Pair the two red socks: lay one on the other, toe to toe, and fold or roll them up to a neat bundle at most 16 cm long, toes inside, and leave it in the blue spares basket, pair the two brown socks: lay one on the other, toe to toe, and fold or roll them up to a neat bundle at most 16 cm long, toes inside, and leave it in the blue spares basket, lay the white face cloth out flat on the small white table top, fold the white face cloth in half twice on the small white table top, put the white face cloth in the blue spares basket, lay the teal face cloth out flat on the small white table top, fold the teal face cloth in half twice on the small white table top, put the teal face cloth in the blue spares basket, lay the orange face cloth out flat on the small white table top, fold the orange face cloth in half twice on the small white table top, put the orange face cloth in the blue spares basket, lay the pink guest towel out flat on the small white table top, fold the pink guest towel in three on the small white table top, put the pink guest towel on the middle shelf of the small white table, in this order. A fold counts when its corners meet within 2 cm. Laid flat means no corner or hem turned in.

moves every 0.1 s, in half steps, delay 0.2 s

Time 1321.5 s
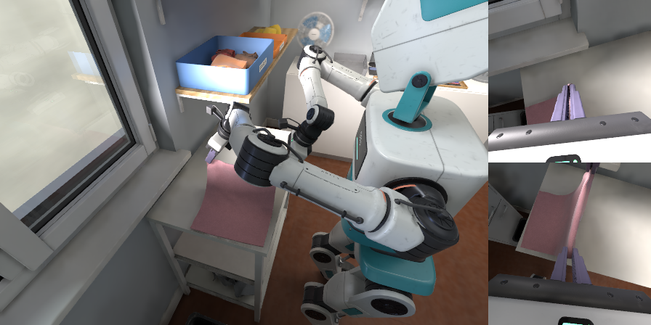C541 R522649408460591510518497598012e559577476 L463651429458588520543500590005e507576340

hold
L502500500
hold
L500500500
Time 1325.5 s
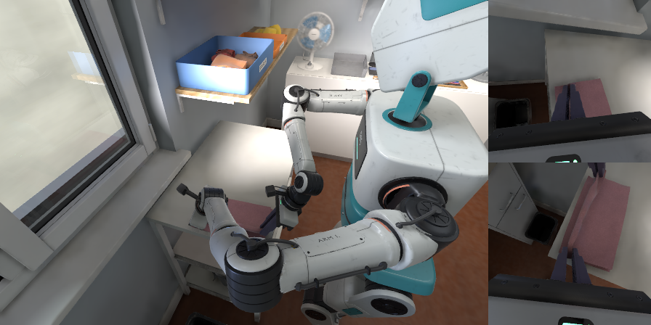C541 R510680367460591506505495600011e540596436 L452682387468585542528466590005e502594294

R498508496 L496508496
hold
hold
hold
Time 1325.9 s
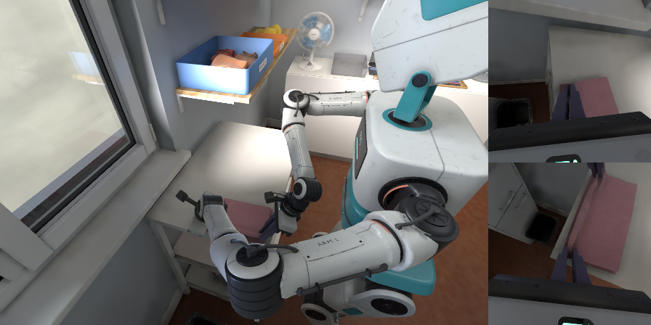C541 R510682366460591506505496600011e540598434 L452685385468585542528466590005e503596293

R498500498500500500514 L498500498500500500514
R498502496500500500516 L496500496500500500521e500492502
R497502492e499496492 L495500491
R495500487500500500522 L495498489500500500529
R495496487 L494496485
R497492488 L494494485
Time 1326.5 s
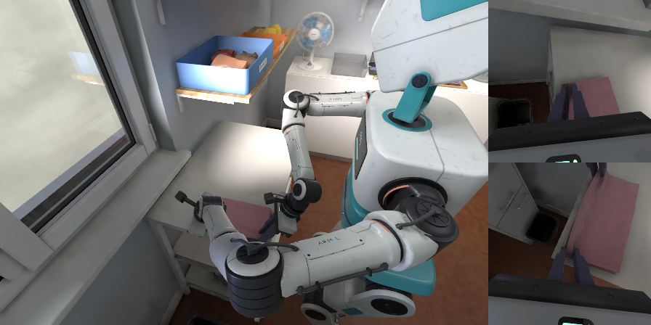C541 R510683365460591506505496600028e540598433 L451685384468585542528467590024e503594293

R496484485 L496486485
R496478485 L496478483
R497468488 L494466483
R499458492 L496456485
